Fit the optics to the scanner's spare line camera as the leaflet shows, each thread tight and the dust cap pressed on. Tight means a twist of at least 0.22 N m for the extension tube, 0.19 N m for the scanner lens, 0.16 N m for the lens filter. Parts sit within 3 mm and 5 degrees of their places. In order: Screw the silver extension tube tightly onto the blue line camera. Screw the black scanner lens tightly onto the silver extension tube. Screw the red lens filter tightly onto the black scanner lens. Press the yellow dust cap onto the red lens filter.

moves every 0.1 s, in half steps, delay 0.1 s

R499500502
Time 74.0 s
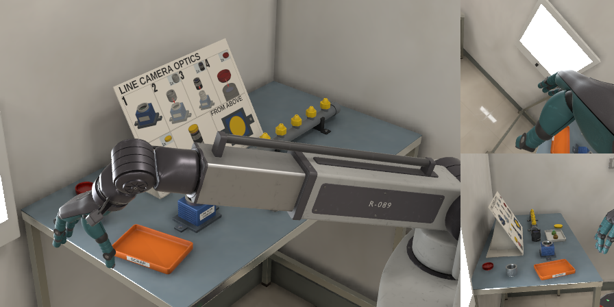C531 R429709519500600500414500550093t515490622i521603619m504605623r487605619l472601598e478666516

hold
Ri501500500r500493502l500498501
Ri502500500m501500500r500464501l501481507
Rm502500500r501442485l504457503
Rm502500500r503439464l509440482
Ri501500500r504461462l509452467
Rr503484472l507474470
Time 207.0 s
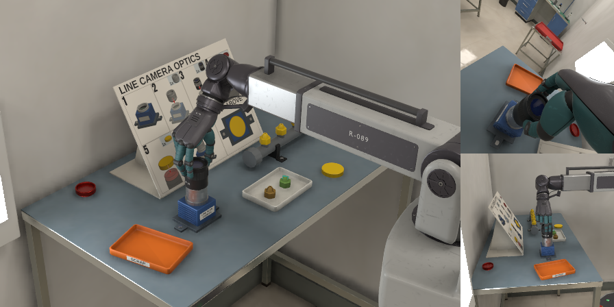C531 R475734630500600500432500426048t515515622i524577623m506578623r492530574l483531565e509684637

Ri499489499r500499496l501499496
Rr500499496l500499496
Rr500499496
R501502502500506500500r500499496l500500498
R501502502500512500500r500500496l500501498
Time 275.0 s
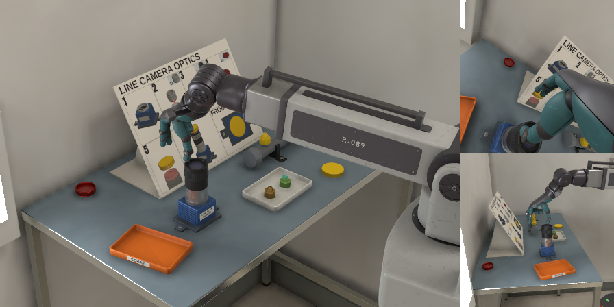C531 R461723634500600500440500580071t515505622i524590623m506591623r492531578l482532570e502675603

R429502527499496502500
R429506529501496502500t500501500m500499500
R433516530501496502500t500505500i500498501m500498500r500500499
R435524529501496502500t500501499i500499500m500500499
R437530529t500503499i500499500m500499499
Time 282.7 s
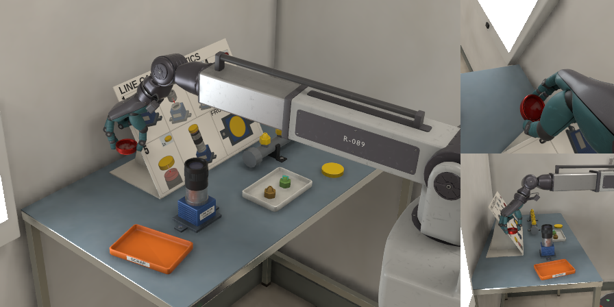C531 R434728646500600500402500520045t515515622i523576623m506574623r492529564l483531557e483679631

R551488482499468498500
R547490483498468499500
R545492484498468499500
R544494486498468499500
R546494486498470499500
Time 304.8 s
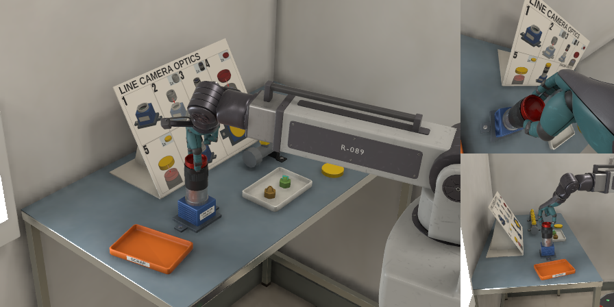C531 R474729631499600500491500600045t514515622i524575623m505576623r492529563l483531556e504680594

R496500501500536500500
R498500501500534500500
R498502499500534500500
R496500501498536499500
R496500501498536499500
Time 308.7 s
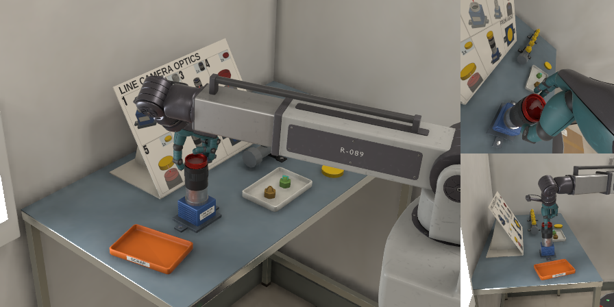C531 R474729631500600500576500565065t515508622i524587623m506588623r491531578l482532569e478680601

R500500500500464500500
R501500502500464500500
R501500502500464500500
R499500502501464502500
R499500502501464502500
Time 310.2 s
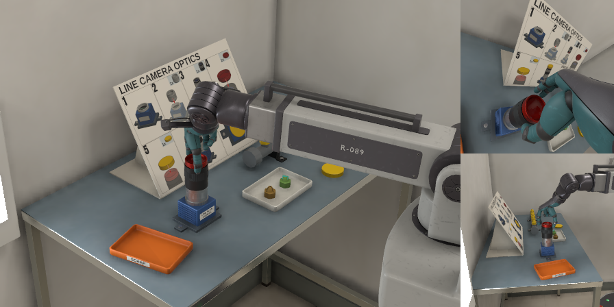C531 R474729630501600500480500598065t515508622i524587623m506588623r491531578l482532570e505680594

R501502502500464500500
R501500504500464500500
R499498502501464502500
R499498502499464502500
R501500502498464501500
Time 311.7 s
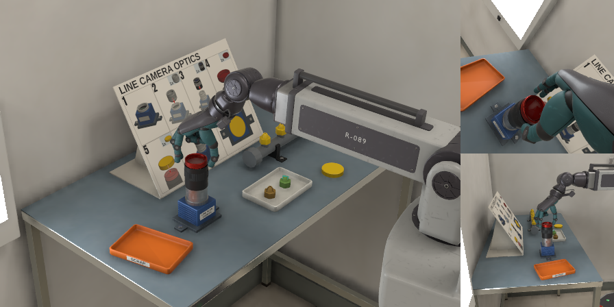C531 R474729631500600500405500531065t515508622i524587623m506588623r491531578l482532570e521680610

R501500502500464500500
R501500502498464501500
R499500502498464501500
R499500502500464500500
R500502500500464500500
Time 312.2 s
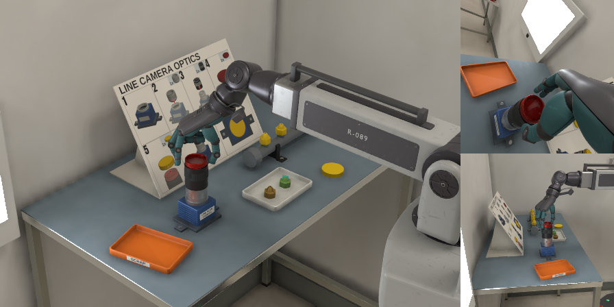C531 R474729631500600500400500496065t515508622i524587623m506588623r491531578l482532570e521680619

R500502500498464499500
R499500502498464499500
R499500502500464500500
R498500501500464500500
R498500501499466498500
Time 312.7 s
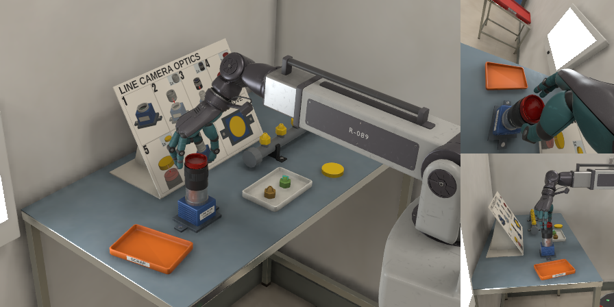C531 R474729630500600501408500461065t515508622i524587623m506588623r491531578l482532570e517680627

R499500502498466499500
R499500502498470501500
R499500502500476500500
R501500502500482500500
R501500502500486500500
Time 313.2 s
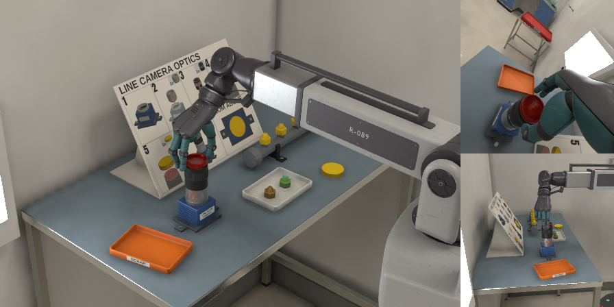C531 R474729631500600500422500437065t515508622i524587623m506588623r491531578l482532570e512680634

R501502502499492498500
hold
hold
Rt500501500i500497500m500498500
Rt500505500i500494500m500495500
Ri500494500
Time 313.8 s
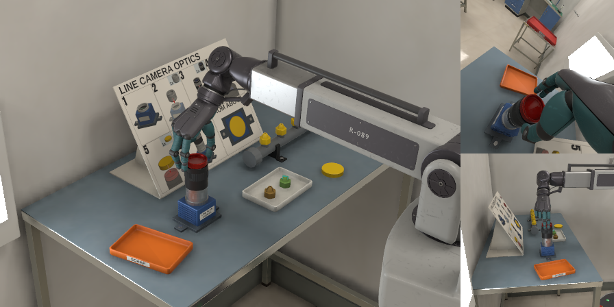C531 R474729631500600500426500433063t515508622i524586623m506587623r491531578l482532570e510680635

Ri500494500m500495500
Rt500502500i500494500m500495500
Ri500494500m500494500
Rt500502500i500495500m500494500
Rt500504500i499500500m500494500
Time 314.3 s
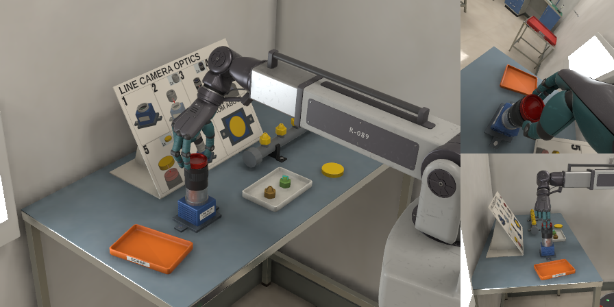C531 R474729631500600500426500433050t515513622i524577623m506578623r491531578l482532570e510680635

Rt500499500m500494500
Rt500501500i500499500m500498499
Rt500509499i500494500m500496499r500500498l500500499
Rt501517497i500491499m500493497r500499496l501499497
Rt501520496i499490499m500490497l502499496
Rr500499496l502500496
Rt501520496i498490499m500489497r500499496l502500496
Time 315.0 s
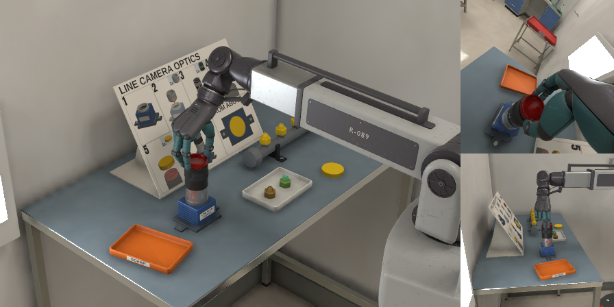C531 R474729631500600500426500433045t515515622i524576623m506575623r491531576l483531567e510680635

Rr500499496l501499496
Ri499489499r500499496l501499496
Rr500499496l500499496
R500500500500506500500r500499496
R500500500500512500500t502520496r500499496l500500498
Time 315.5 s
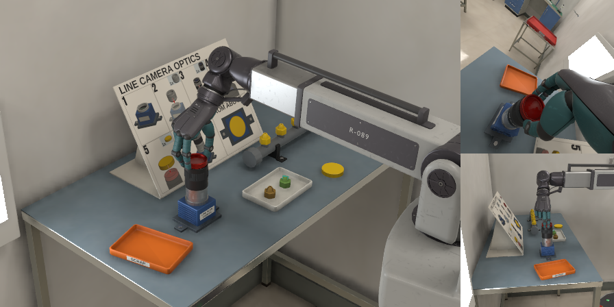C531 R474729631500600500426500433045t515515622i524575623m507574623r492529571l484530561e510680635

R501502502500516500500r500499496l500501498
R501502502500520500500
R501500502500526500500r500500496l500501499
R499500502500530500500
R500500500501534502500
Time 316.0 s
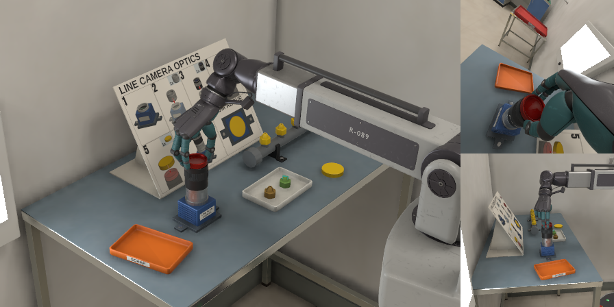C531 R474729631500600500415500447045t514515622i525575623m507574623r492528566l483531557e514680632

R500500500501534502500
R501500502500534500500
R501500502500534500500t505520496r500501498
R500500500500532500500
R500500500500532500500
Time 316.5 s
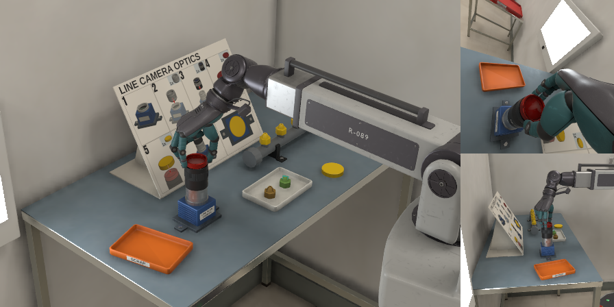C531 R474729631500600500403500477045t514515622i525575623m507574623r492528565l483531557e519680625

R500500500500534500500
R500500500500534500500
R498500501500534500500
R498500501502534499500
R498500501502534499500
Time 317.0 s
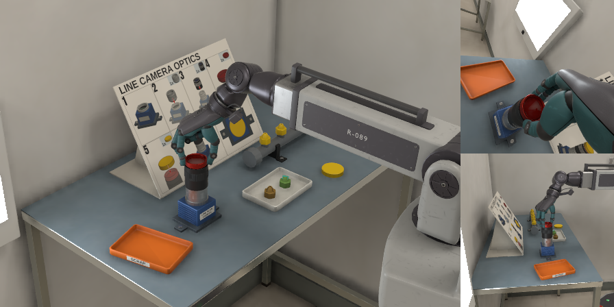C531 R474729631500600499400500509045t516515622i524575623m507574623r492529564l483531556e521680617

R498500499501534502500
R498500499501534502500
R498500499500532500500
R498500499500532500500
R498500499500534500500
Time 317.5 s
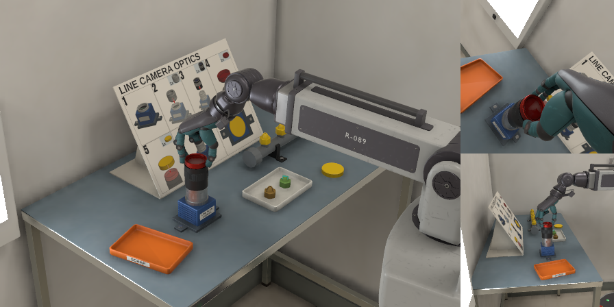C531 R474729631500600500409500541045t515515622i524575623m507574623r492529564l483531556e521680609

R498500499500534500500
R498500501502534499500
R498500499502534499500
R496500499500534500500
R496500499499528498500
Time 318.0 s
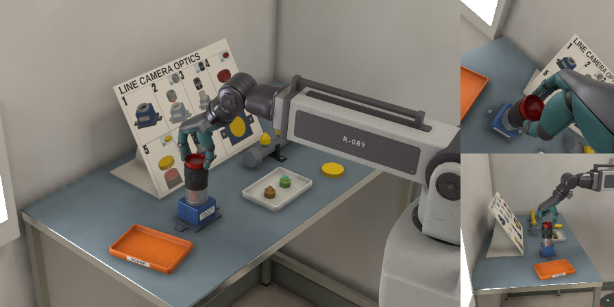C531 R474729631499600500426499568045t515515622i524575623m507574623r492529564l483531556e519680602

R496500499499522498500
R496500501500518500500
R498500501500514500500t505520496i498490499m499490498
hold
R496500499500502500500
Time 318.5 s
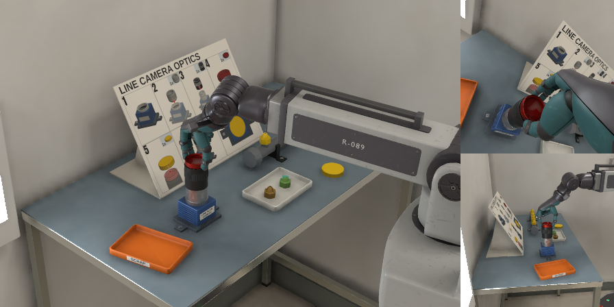C531 R474729631500600500442500581045t515515622i524575623m506574623r492529564l483531556e515680599

hold
hold
R496500501500506500500
R496500501500512500500
R498500501500516500500
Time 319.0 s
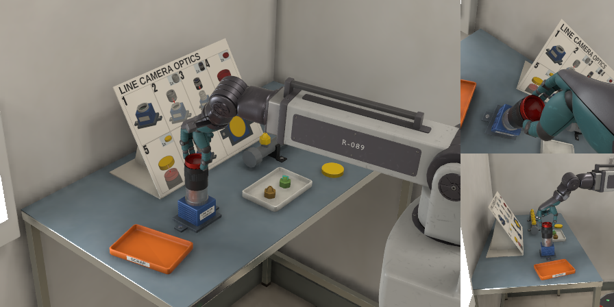C531 R474729631499600500444500583045t515515622i523575623m505574623r492529564l483531556e515680599

R498500501499520498500
R496500499499526498500
R496500499500532500500
R496502501500534500500
R496502499500534500500
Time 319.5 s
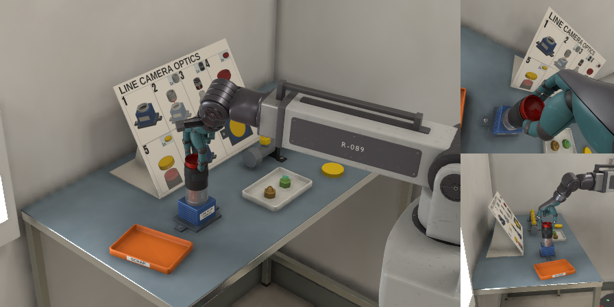C531 R474729631500600500464500593045t515515622i523575623m505574623r492529564l483531556e510680596

R496500499500534500500
R496502499499534498500
R496502499499534498500
R496500499500534500500
R496500501498534501500
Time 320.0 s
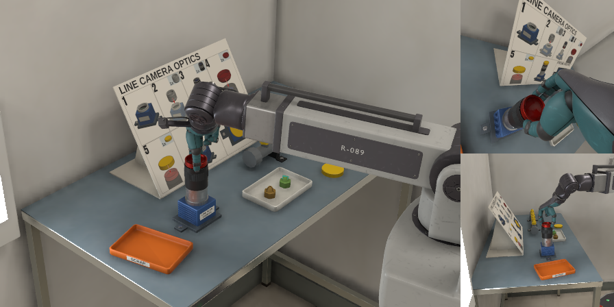C531 R474729631500600501496499600045t515515622i523575623m505574623r492529564l483531556e502680594

R496502501498534499500
R496502501499534498500
R496500501499532498500
R494500500499532498500
R494502500500534500500
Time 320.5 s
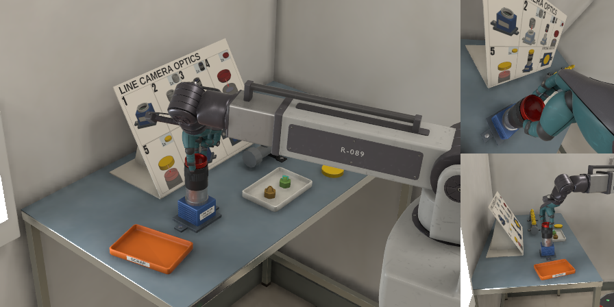C531 R474729631500600501525500597045t515515622i523575623m505574623r492529564l483531556e494680594

R496502499498534501500
R494500502498534499500
R494500502499534498500t503519496i498488498m501489497
R494502502500534500500
R494502502498534501500
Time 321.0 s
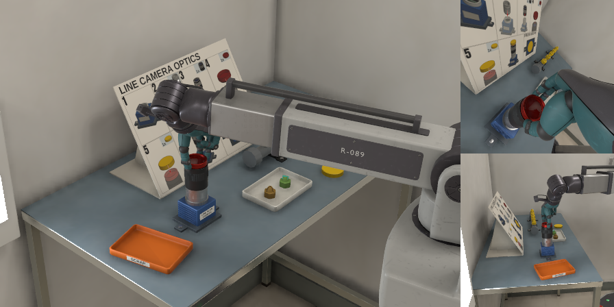C531 R474729631500600501557499582045t515516622i523576623m505575624r492529564l483531556e485680597

R496500501498534499500
R496500501498534499500
R494502502500534500500
R496502501500528500500
R496500501498522501500
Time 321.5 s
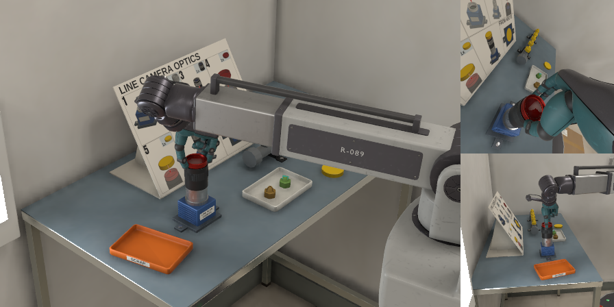C531 R474729631500600501580500560045t514516622i523576623m506576624r492529564l483531556e478680602

R496500501498518499500
R496502501498514499500
hold
R497500503500502500500
Rt505518496
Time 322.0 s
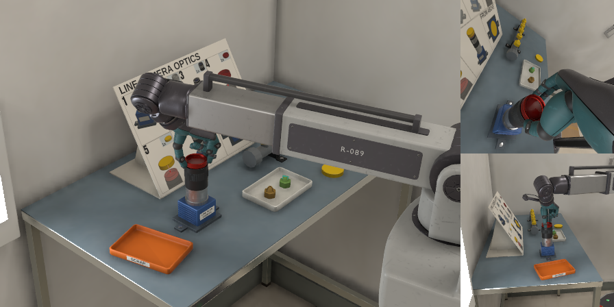C531 R474729631500600500588500547045t514516622i523576623m506576624r492529564l483531556e475680605

hold
R496502501498500501500t504514498i499491499m501491498
Rt501505500i500497500m500497500r500500499
Rt499500500i500501500m500501500r500500501l500500499
Rt499499500r499500500l499500500
R497502503m500501500r500500499l500500501
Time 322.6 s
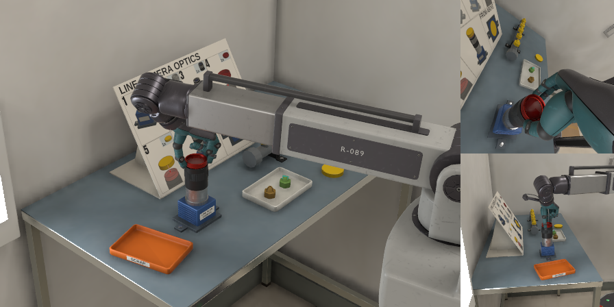C531 R474729631500600501588500547048t514515622i523578623m506578624r492529565l483531556e475680605

Rt500499500i499500500r500500499l500500501
Rt500497500i500502500m500502500l501500500
Rt501494500i500507500m500508499r500500503l500500502
Rt501492500i501510500m500511499l501499506
Rt501495500i501506500m501508499r499501509l500500510
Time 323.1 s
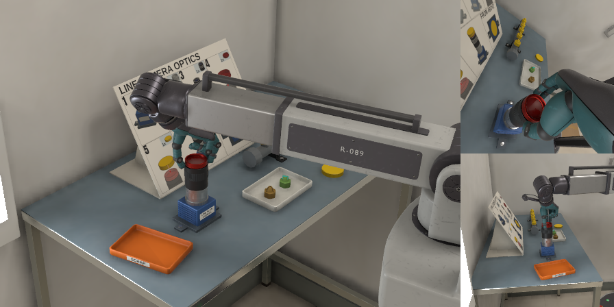C531 R474729631500600500588500547057t514511622i523583623m506583624r492529566l482531557e474680605

Rm501502500l500500505
Rr500501504l500502508
Rm500498500r500501503
R499500502500494500500t500501500r500501503l500501506
R499500502500488500500t500501500r500501503l500501502
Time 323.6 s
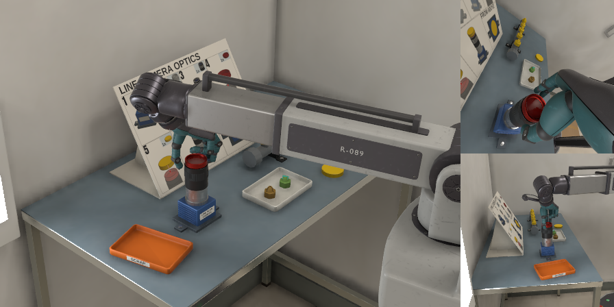C531 R474729631500600500588500548065t515507622i524587623m507587623r492530576l482532568e474680605

R501500502500482500500l500501502
R501498502500478500500
R498498501500472500500
R498500501500466500500
R501500502500464500500
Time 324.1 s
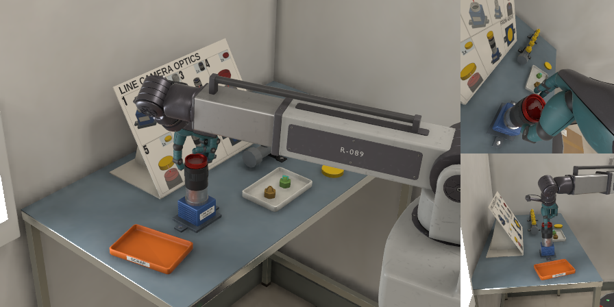C531 R474729631500600500576500566064t515508622i524587623m506587623r492531578l482533570e478680602

R501500502500464500500
R501500502501464502500
R501500502501464502500
R501500502500464500500
R501500502500464500500
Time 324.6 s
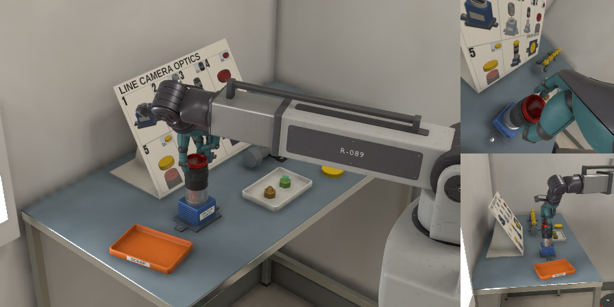C531 R474729631500600500548500588064t515508622i524587623m506587623r492531578l482533570e486680596

R501500502500464500500
R501500502501464502500
R501500502501466502500
R501500502500466500500
R501502502500464500500
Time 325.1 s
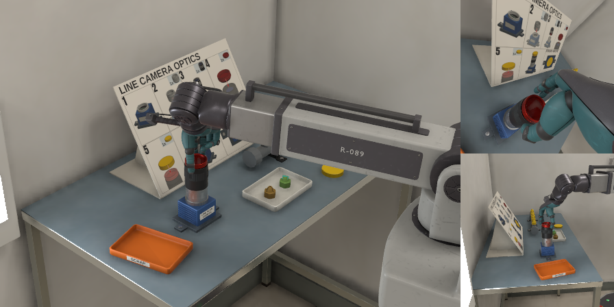C531 R474729631500600500515500599064t515508622i524587623m506587623r492531578l482533570e496680594

R501502502501464502500
R499500502501464502500
R499500502500464500500
R501500502500464500500
R501500502498464501500
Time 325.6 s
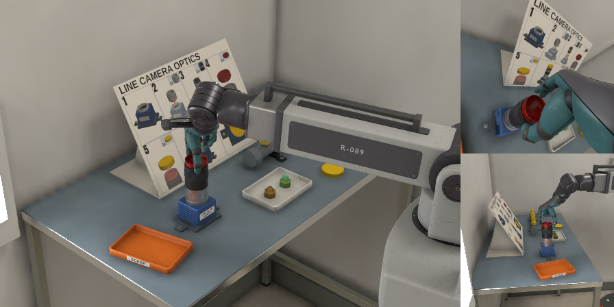C531 R474729631500600500480500598064t515508622i524587623m506587623r492531578l482533570e505680594

R501500502498464501500
R501500502501464502500
R499500502501464502500
R499500502500464500500
R501500502500464500500
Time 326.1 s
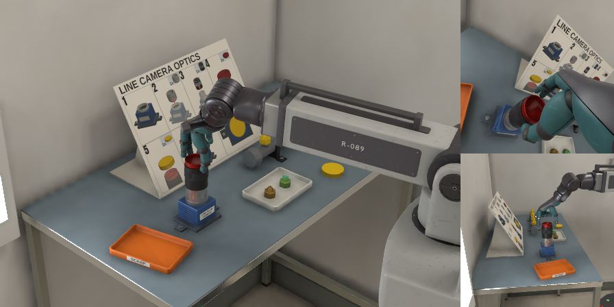C531 R474729631500600500447500585064t515508622i524587623m506587623r492531578l482533570e513680597

R501500502498466501500
R499500502498466501500
R499500502500464500500
R499500502500464500500
R498500501499464502500
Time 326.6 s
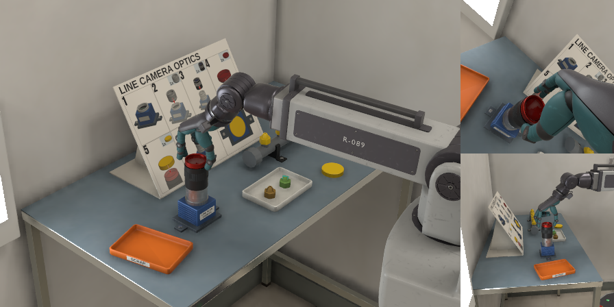C531 R474729631501600500424500565064t515508622i524587623m506587623r492531578l482533570e518680603

R499502502498464501500
R501502502500464500500
R501500502500464500500
R501500502498464501500
R501500504498464501500
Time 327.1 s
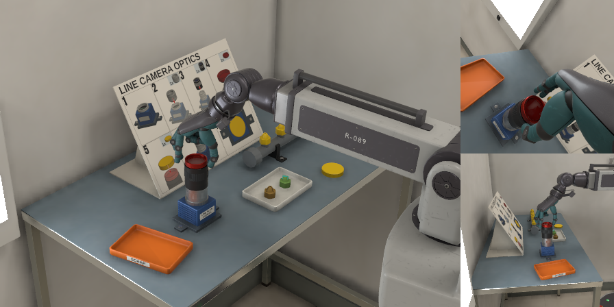C531 R474729631500600501406500534064t515508622i524587623m506587623r492531578l482533570e521680610

R499500502500464500500
R499500502500464500500
R500500500498464501500
R501500502498464501500
R501500502499464498500
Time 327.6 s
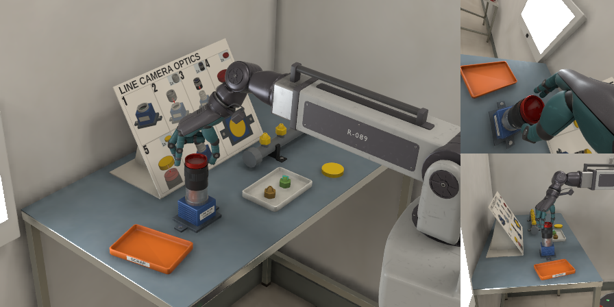C531 R474729630499600500400499496064t515508622i524587623m506587623r492531578l482533570e521680619

R498502501499464498500
R498502501498464501500
R499500502498464501500
R499500502500464500500
R501502502499464498500
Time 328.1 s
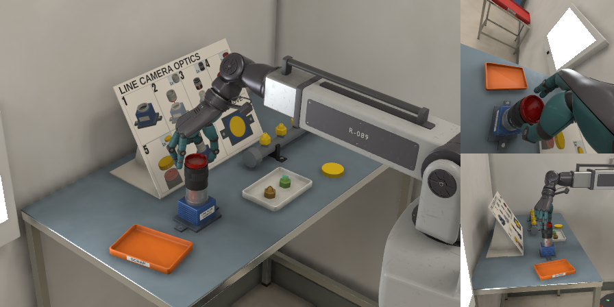C531 R474729631500600500408500462064t515508622i524587623m506587623r492531578l482533570e517680627

R501502502499466498500
R501500502500470500500
R501500502498476501500
R499500502498482499500
R499500502499486498500
